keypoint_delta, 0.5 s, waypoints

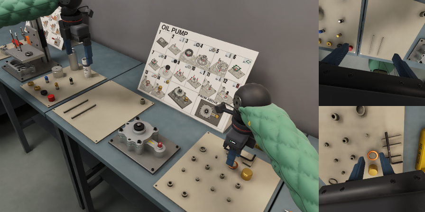R 237 561 487, 0 100 0, 63 0 77, 37. L -281 406 818, -1 100 0, 77 0 -64, 110. Base. Camera 1388, 2 61 79, 100 -3 0

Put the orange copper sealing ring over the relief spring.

R505522498497500497504499504 L499500500501500500501500500 B500500500
